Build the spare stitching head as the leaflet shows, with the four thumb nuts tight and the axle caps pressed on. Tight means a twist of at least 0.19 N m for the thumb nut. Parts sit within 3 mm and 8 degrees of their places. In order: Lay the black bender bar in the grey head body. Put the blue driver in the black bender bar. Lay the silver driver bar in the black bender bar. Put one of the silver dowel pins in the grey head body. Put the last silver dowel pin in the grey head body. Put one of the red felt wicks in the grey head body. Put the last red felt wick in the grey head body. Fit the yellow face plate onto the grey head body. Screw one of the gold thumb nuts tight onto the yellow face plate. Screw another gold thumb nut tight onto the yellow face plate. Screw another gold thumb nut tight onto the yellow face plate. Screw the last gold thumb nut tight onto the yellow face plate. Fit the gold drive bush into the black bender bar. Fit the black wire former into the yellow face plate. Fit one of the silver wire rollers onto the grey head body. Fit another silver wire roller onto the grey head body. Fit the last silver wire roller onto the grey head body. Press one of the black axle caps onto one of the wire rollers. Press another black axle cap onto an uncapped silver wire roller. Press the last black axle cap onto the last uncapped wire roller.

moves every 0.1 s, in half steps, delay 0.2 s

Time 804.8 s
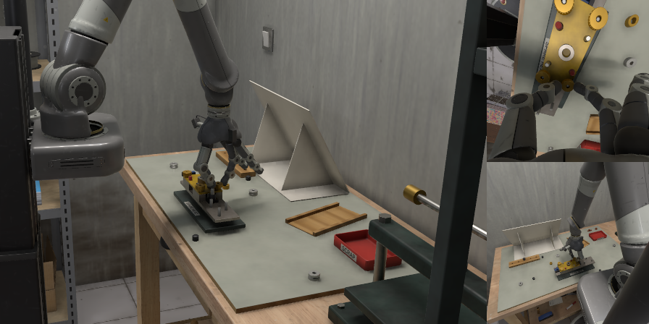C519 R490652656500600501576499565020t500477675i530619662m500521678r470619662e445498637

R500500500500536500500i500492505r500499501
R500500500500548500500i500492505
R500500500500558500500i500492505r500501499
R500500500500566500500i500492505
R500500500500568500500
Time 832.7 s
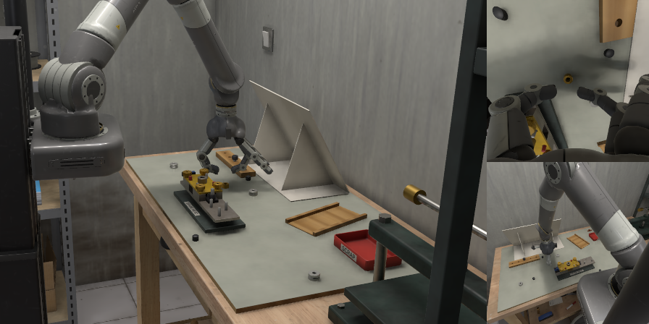C519 R493663701501600502599499514034t500468659i530624657m500525660r470624657e445515668

Rt500502499r500505496
hold
Rr500502498
hold
R500504500
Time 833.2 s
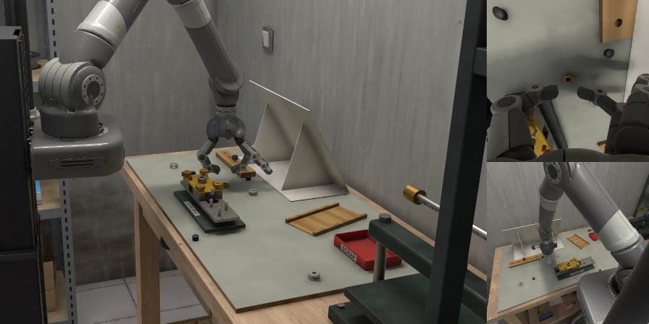C519 R493663701501600502599499514031t500472658i530623659m500526660r470625657e445515668

R500510500
R500512500
R500510500
R502510501
R502510501
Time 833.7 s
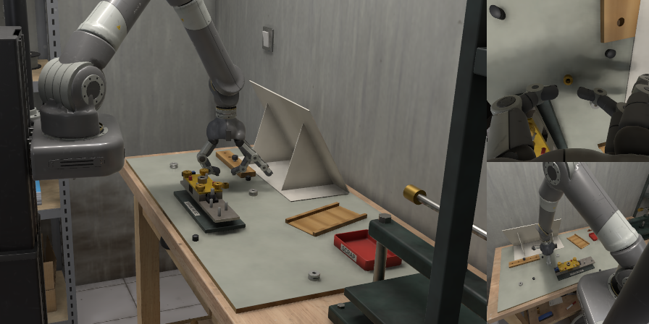C519 R493665701501600501599499514031t500472658i530623658m500526660r470624657e446516669

R502510501
R500510500
R500510500
R500510500
R500510500
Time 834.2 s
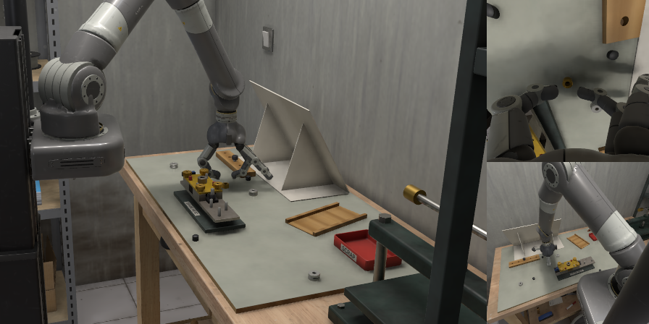C519 R494668702501600501599499514031t500472658i530623658m500526660r470624657e448518670

R500510500
R500510500
R500510500
R500512500
R500512500
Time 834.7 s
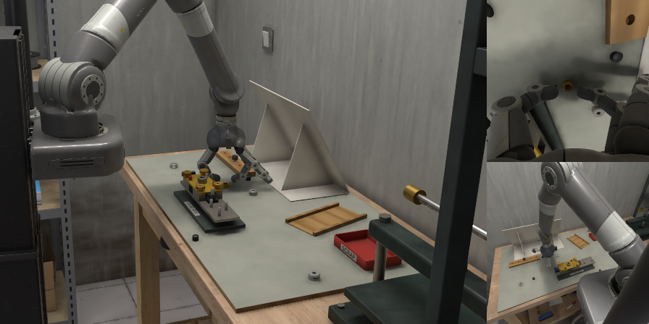C519 R494671702501600501599499514031t500472658i530623658m500526660r470624657e449520672

R501510498
R501506498
R498504499
hold
R500502500
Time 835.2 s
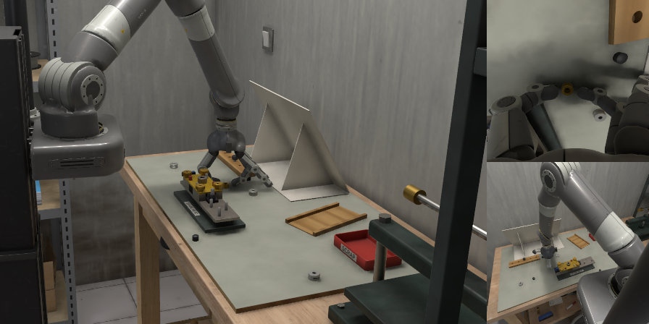C519 R494674702501600501599499514031t500472658i530623658m500526660r470624657e450522672

hold
R500502500
R500502500
R500504500
hold
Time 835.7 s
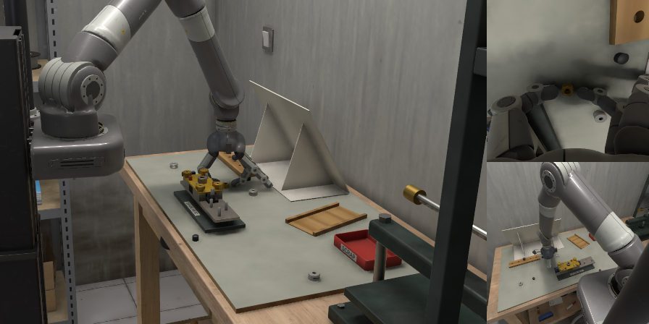C519 R494674702501600502599499514031t500472658i530623658m500526660r470624657e450522673

R501502498
hold
R500502500
hold
R500500500
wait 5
Ri500502498m500499500
Rt500509500m500491500
Rt500501500i500501499m500498500
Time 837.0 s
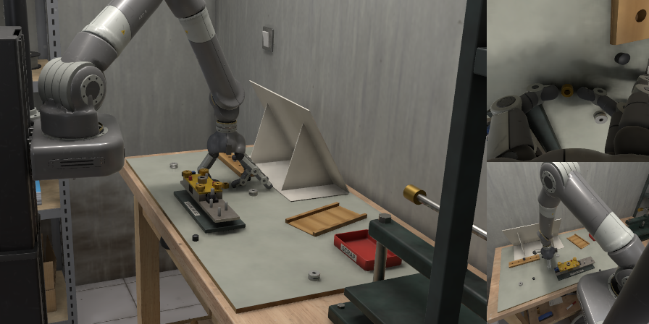C519 R494675702501600502599499514031t500472658i530623658m500526660r470624657e450523673

Rt500503499i500499501m500496498r500496504
Rt500504498i500495504m500494497r500493506
Ri500492506r500493506
Ri500492507r500492506
Rt500504499i500492506m500496499r500492506
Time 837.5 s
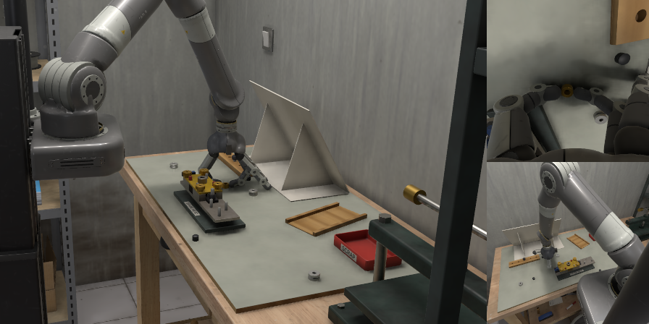C519 R494675702501600502599499514017t500478657i530618662m500518658r470619662e450523673

Ri500492506r500492506
Rt500504499i500492505m500495499r500492506
Rt500504499i500492505r500492505
Ri500492505m500494498r500492505
Rt500504499i500492505r500492505
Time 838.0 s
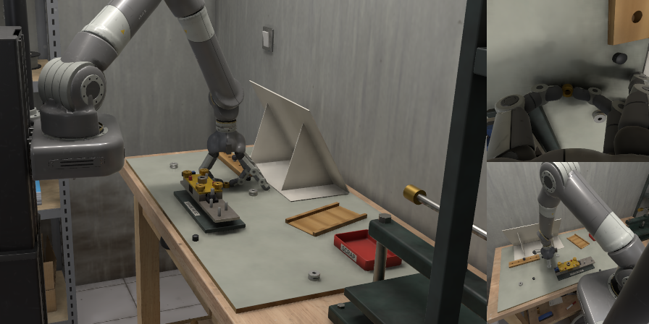C519 R494674702503600502599497514015t500479657i530612667m500518659r470613666e450522673

Ri500492505m500493497r500492505
Ri500492505r500492505
R494500498
R494496498
R498494499t500505498i500492505r500492505
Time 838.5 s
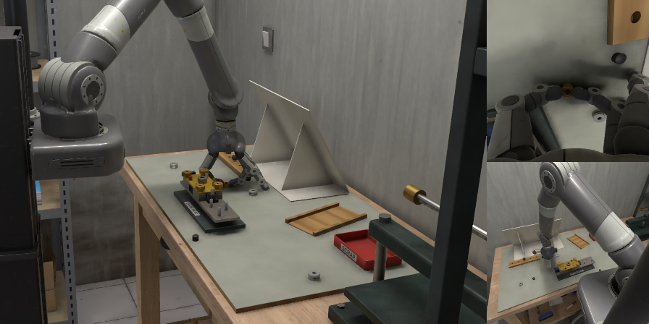C519 R494674702503600502599496514015t500479657i530610668m500517659r470611668e449522673

R500490500i500492505r500492505
R500484500i500492504r500492504
R498480499
R501478498i500496502r500496502
R501468498i500496502r500495502
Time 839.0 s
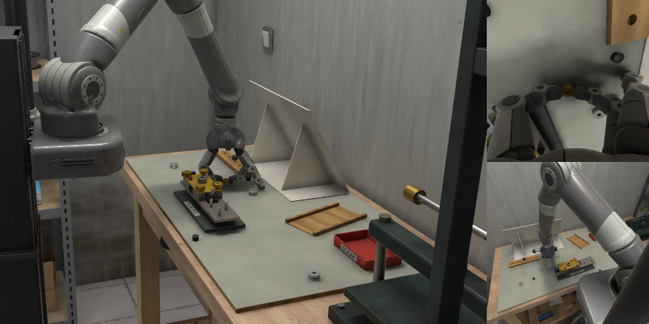C519 R494671702502600502599498514014t500480657i530600674m500518659r470600674e448520672

R500452500
R497444488500498500500
R494444472500492500500
R493450457499488502500
R494460447499486502500
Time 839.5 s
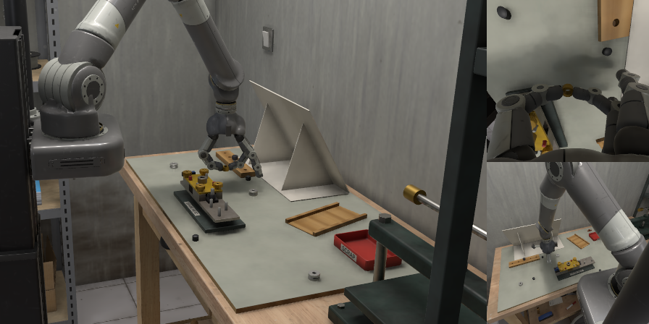C519 R493658699502600502599498517014t500480657i530595676m500518659r470595676e443511664

R490468441499484502500
R490470441499484502500
R491474437500486500500
R489482433498490499500
R487490429497494500500
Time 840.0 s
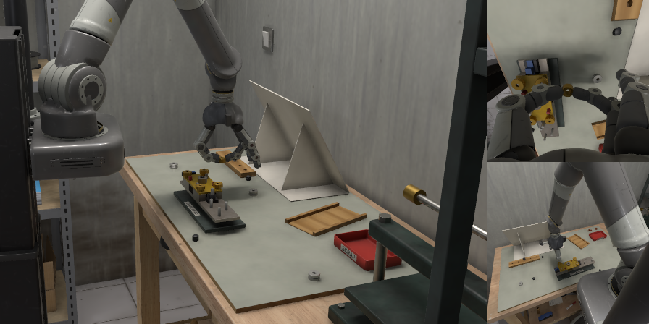C519 R491648683501600502595498531014t500480657i530595676m500518659r470595676e440501650

R487496426
R490498426
R490498426
R490500426
R488502427
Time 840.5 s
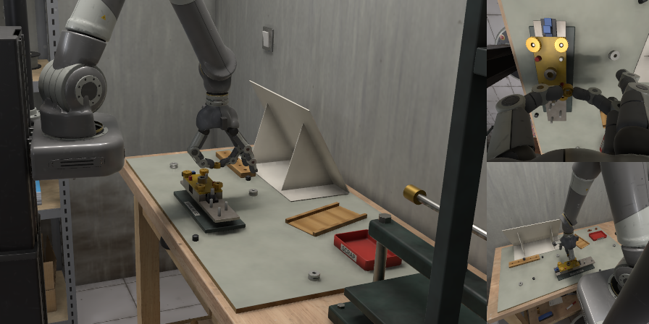C519 R488647662501600502594498533014t500480657i530595676m500518659r470595676e438496639

R491514437
R491530453
R495532473
R497526490
R500514500500500500500
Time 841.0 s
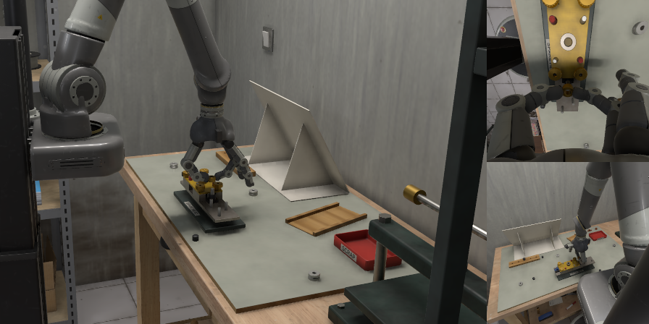C519 R485651648501600502594499533014t500480657i530595676m500518659r470595676e440495634

R500506500
hold
hold
hold
R502498501500496500500
R504500501500494500500
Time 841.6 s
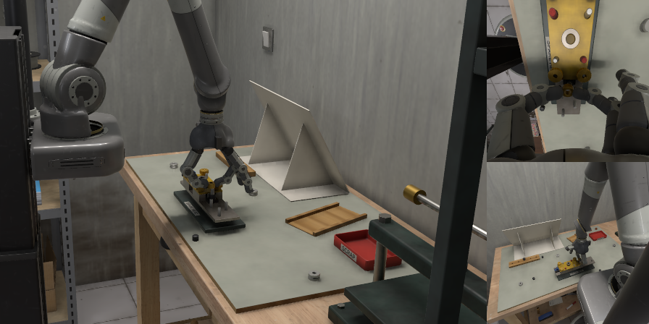C519 R485654647501600501594499533014t500480657i530595676m500518659r470595676e444497635

R504500501500492500500
R503500500500492500500
R502500501500494500500
R502500501500496500500
R501502498
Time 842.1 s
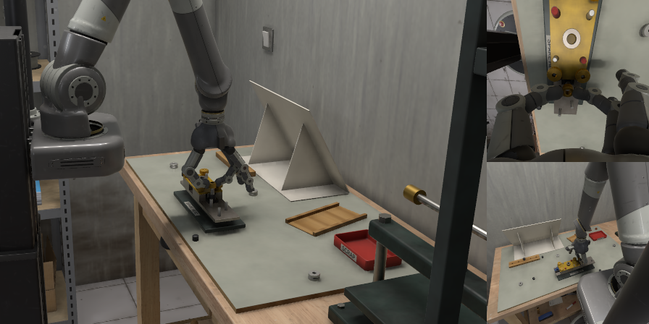C519 R486654648501600501592499540014t500480657i530595676m500518659r470595676e444497635

R501504498
R500506500
R500506500
R498504499
R498504499
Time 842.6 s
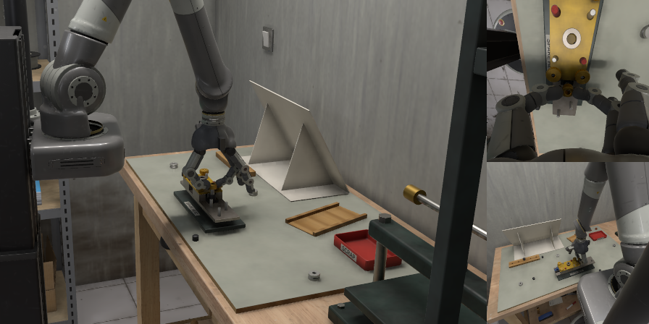C519 R487655648501600501592499540014t500480657i530595676m500517659r470595676e445497635

R500506500
hold
R500504500
R499506502
R499506502
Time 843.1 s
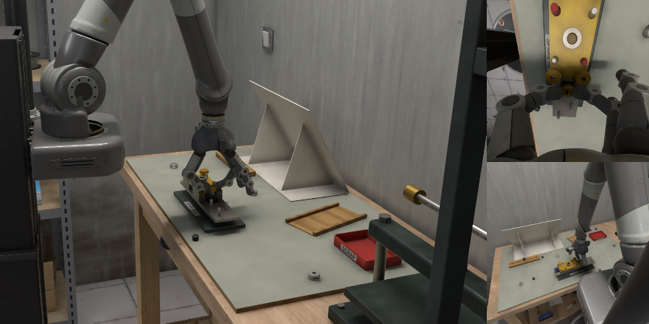C519 R486656648500600501592499540014t500480657i530595676m500518659r470595676e447498636

R500504500
R500504500
R500506500
R500506500
R500506500
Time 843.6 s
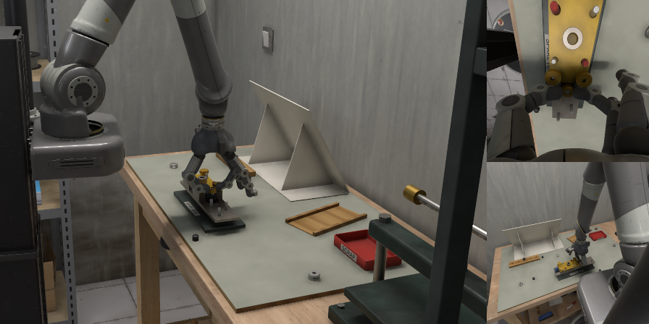C519 R486658648501600501592499540014t500480657i530595676m500517659r470595676e448499636

R500506500
R502506501
R500500500
R500498500
hold
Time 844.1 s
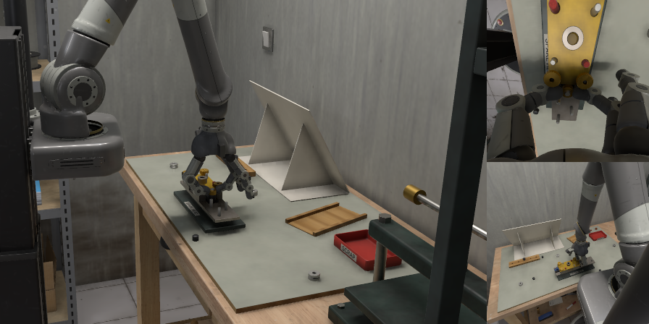C519 R486659648500600502592499540014t500480657i530595676m500517659r470595676e449499637

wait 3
Rt500503499m500494498
Rt500501500m500498500
Rt500499500m500501500
Rt500498500m500502500
Rt500497500m500503500
Rt500496500m500504500
Rt500494500i500514492m500506500r500514493
R500500500i500520488r500520489
Ri500520487m500503501r500522486
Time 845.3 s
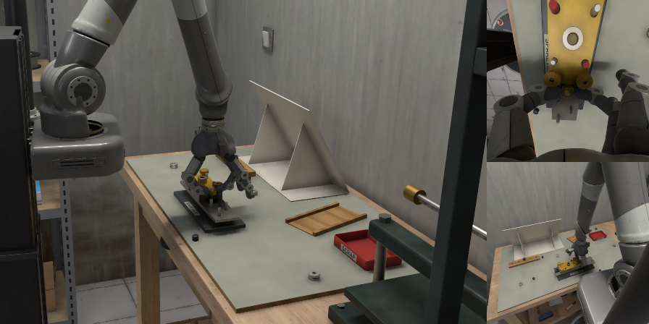C519 R486659648501600501592499540024t500475658i530598675m500523659r470598675e449499637

Ri500515490r500516489
R500498500i500511492r500510492
R500494500r500506495
R500486500i500503497
R498472499r500502498
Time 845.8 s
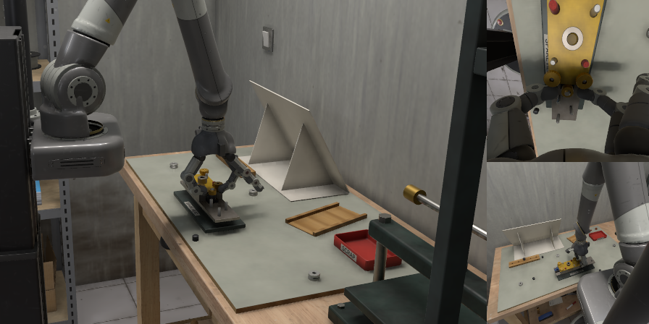C519 R486659648501600501592499540031t500472658i530623659m500526660r470622659e449499637

R497460500500498500500i500502498
R499450507500494500500i500504496
R502450517500490500500
R504466531500482500500
R503486541499474502500
